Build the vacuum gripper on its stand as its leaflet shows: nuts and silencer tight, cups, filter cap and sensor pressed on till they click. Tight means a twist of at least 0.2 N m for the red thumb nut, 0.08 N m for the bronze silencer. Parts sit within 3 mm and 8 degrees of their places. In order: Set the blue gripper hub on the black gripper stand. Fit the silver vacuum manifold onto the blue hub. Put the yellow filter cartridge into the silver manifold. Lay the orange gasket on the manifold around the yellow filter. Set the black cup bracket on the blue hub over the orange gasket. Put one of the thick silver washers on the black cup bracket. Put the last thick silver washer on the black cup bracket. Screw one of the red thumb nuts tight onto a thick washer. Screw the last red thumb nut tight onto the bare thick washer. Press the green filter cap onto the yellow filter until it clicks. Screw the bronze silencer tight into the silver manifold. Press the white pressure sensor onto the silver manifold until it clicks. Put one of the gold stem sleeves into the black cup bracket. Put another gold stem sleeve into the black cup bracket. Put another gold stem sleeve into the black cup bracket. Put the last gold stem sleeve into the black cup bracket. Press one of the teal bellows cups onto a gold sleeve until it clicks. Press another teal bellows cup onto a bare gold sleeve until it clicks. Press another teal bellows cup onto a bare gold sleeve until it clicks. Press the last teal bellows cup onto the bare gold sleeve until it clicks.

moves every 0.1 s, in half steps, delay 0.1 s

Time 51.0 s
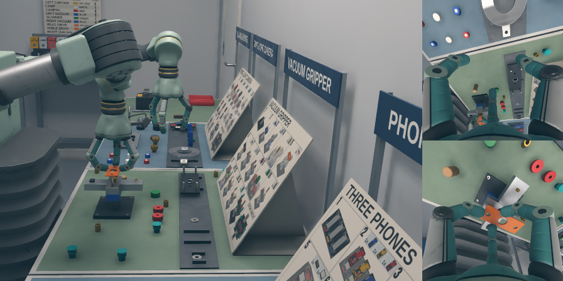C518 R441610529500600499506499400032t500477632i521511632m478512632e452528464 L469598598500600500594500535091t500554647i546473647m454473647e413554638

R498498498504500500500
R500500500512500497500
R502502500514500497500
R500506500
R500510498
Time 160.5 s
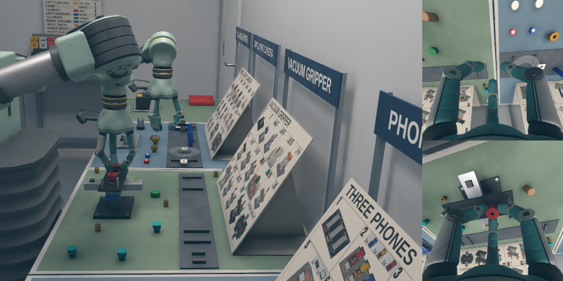C518 R441608532500600500584500555020t500481647i516509647m485509647e451526466 L464599598500600500451500587035t500525647i523487646m478487646e411559640

R498498498500650500500t500511495i486493493m512492493
R498498500502650500500t500512494i485492492m513492492
R498496500500652500500
R498496500500652500500
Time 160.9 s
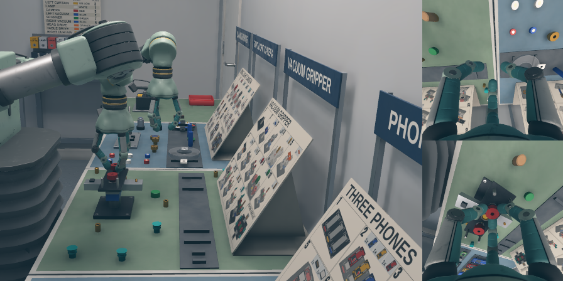C518 R441608532500600500599500488020t500481647i516509647m485509646e452529465 L464599598500600500451500587035t500525647i523487646m478487646e411559640

R498496498500652500500
R498496498500652500500
R498496498500650498500
R498496500500650498500
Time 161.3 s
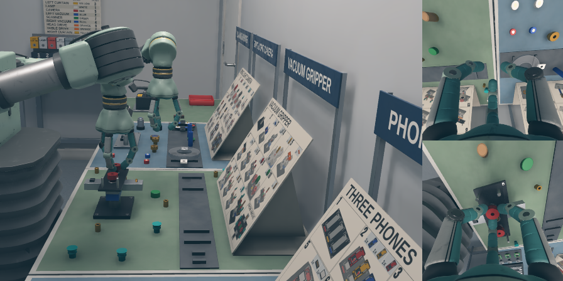C518 R441608532500600500551500414020t500482646i516509647m485509646e453531465 L464599598500600500451500587035t500525647i523487646m478487646e411559640

R500496500500650500500
R498496500500652500500e510530495
R498496498500652500500
R498496498500652500500
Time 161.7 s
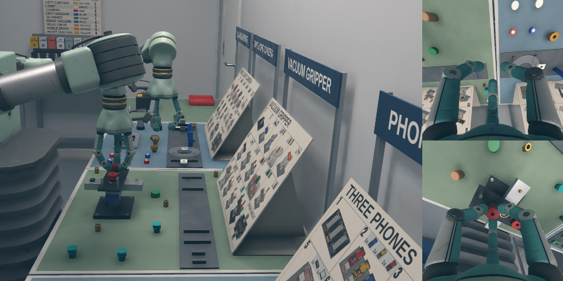C518 R441608532500600500474500404020t500482646i516509647m485509646e454535464 L464599598500600500451500587035t500525647i523487646m478487646e411559640

R498496498500650500500
R498496498500650500500
R498496498500650500500t500511496m513490493
R498496498500652498500
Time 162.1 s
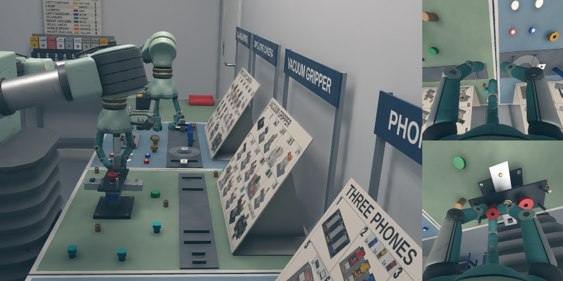C518 R441608532500600500418500443020t500482646i516509647m486509646e455539464 L464599598500600500451500587035t500525647i523487646m478487646e411559640

R498496498500652500500
R498498498500652500500
R498498498500650500500
R498496498500650500500
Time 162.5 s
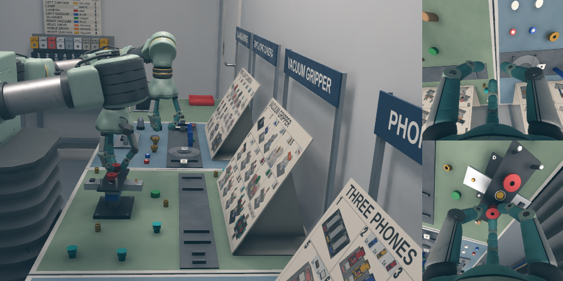C518 R441608532500600500402500521020t500481647i516509647m486509646e456544463 L464599598500600500451500587035t500525647i523487646m478487646e411559640

R498496498500650500500
R498496498500652500500
R498498498500652500500
R498498498500652500500
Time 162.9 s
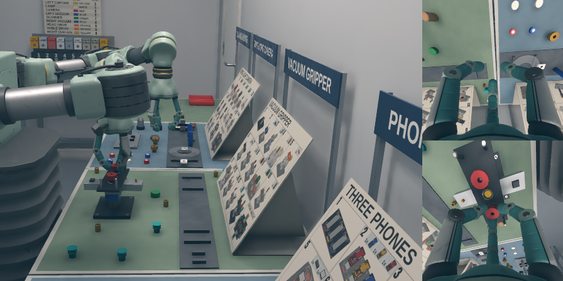C518 R441608532500600500456500590020t500481647i516509647m486508646e457549463 L464599598500600500451500587035t500525647i523487646m478487646e411559640

R498498498500626500500
R498496498500584500500
hold
R496496498t500508496i489495495m508493495
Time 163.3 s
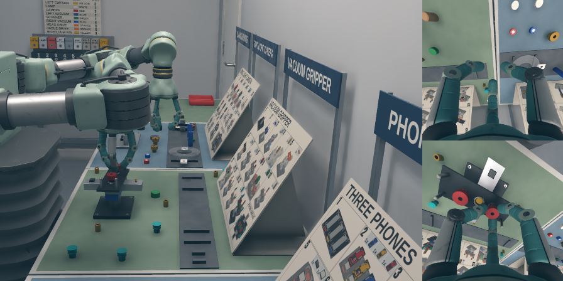C518 R441608532500600500508500600020t500481647i516509647m486508646e458553464 L464599598500600500451500587035t500525647i523487646m478487646e411559640

hold
hold
Rt500507497i492496496m506495496
Rt500502499i497499499m502498499
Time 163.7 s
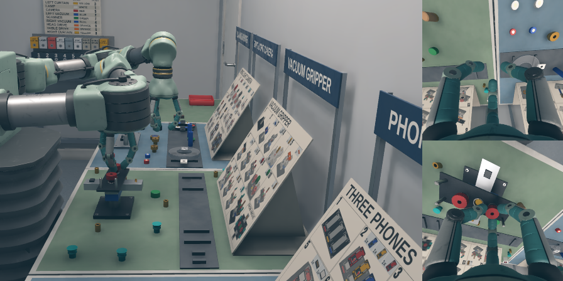C518 R441608532500600500512500599021t500480647i516509647m485508646e458553464 L464599598500600500451500587035t500525647i523487646m478487646e411559640

Rt500499500i501500500m500501500
R498496498500492500500t500498500i502501500m499501500
R498494498500452500500t500497500i503502500m498501500
R498492496500408500500t500497500m498501500
R496492496500370500500t500499500i502501500
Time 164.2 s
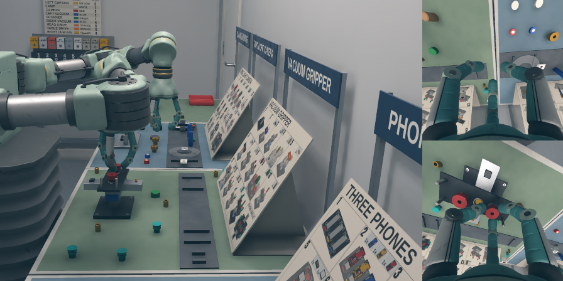C518 R441607532500600500501500600026t500477647i518511647m483510647e457552464 L464599598500600500451500587035t500525647i523487646m478487646e411559640

R498494496500352500500m498501500e496464498
R496496496500344500500
R498496496500342500500
R498498496500342500500
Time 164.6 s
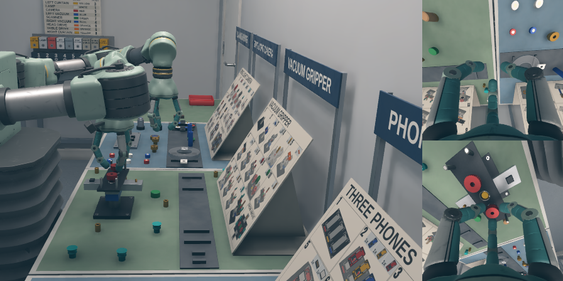C518 R441607532500600500431500572029t500477647i520511647m481511647e457546464 L464599598500600500451500587035t500525647i523487646m478487646e411559640

R498498498502342500500
R498498498502342500500
R498498498502342500500
R498496498500342500500
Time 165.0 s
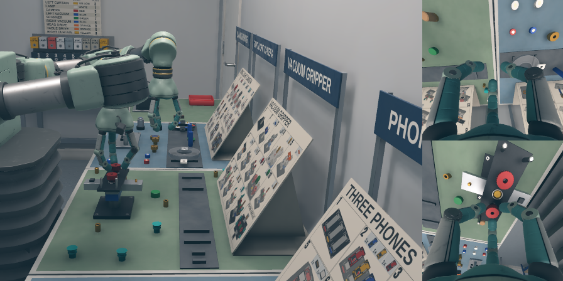C518 R441607532500600500400500496029t500477647i520511647m480511647e456540463 L464599598500600500451500587035t500525647i523487646m478487646e411559640

R498498498500342500500
R498496498500342500500
R498498498500342500500
R498496498500342500500
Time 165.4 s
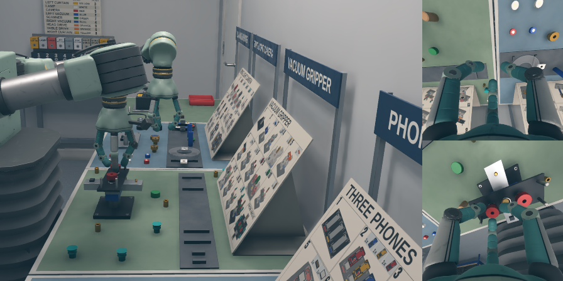C518 R441607532500600500437500423029t500477647i520511647m480511647e454535464 L464599598500600500451500587035t500525647i523487646m478487646e411559640

R498498498502342500500
R498498498502344500500
R498498496502344500500
R498498496500342500500
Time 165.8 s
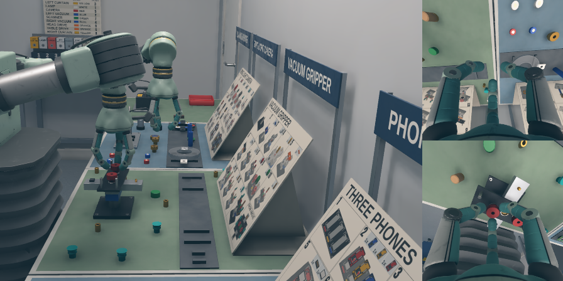C518 R441607532500600500526500403029t500477647i520511647m480511647e453532464 L464599598500600500451500587035t500525647i523487646m478487646e411559640

R498496498500342498500
R498496498500342500500
R498498498500342500500
R498498498500342500500
